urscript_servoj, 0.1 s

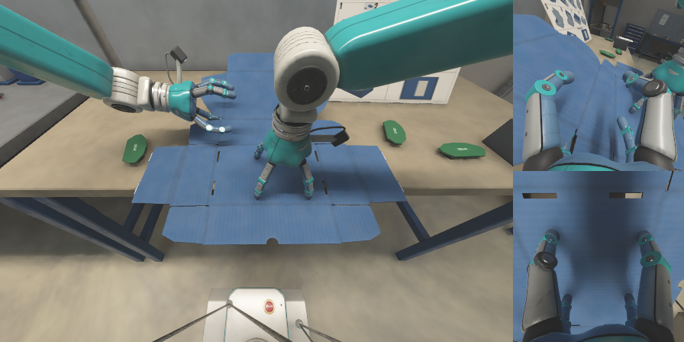R joints 66 24 -89 93 62 -73 -47, 387 -54 815, 8 0 -100, -71 71 -6, 126, tips 0 -74 123, 72 0 123, 0 72 123, -73 0 123. L joints 70 31 -117 55 -138 -54 8, 534 68 888, 12 -96 -23, -49 -26 83, 94, tips 0 52 124, 52 0 123, 0 -56 123, -52 0 124. Torso joints 517. Base. Head 0 50. Camera 153 0 1106, 64 0 -77, 0 -100 0
servoj([1.1508, 0.4149, -1.5446, 1.6272, 1.0791, -1.2674, -0.8264]) # right
rq_move(0) # right
set_thumb([0.000, -0.074, 0.123]) # right
set_index([0.072, 0.000, 0.123]) # right
set_middle([0.000, 0.072, 0.123]) # right
set_ring([-0.073, 0.000, 0.123]) # right
servoj([1.2210, 0.5404, -2.0396, 0.9527, -2.4163, -0.9344, 0.1405]) # left
rq_move(65) # left
set_thumb([0.000, 0.052, 0.124]) # left
set_index([0.052, 0.000, 0.123]) # left
set_middle([0.000, -0.056, 0.123]) # left
set_ring([-0.052, 0.000, 0.124]) # left
set_torso([0.517])
set_base([0.000, 0.000, 0.0000])
set_head([0.0004, 0.8740])

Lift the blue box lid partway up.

servoj([1.1431, 0.4075, -1.5346, 1.5752, 1.1374, -1.2591, -0.8886]) # right
set_thumb([0.000, -0.072, 0.124]) # right
set_index([0.069, 0.000, 0.124]) # right
set_middle([0.000, 0.071, 0.124]) # right
set_ring([-0.071, 0.000, 0.124]) # right
servoj([1.2055, 0.5563, -2.0201, 0.9775, -2.4242, -0.9384, 0.0598]) # left
rq_move(95) # left
set_middle([0.000, -0.048, 0.124]) # left
set_base([0.000, 0.000, 0.0002])
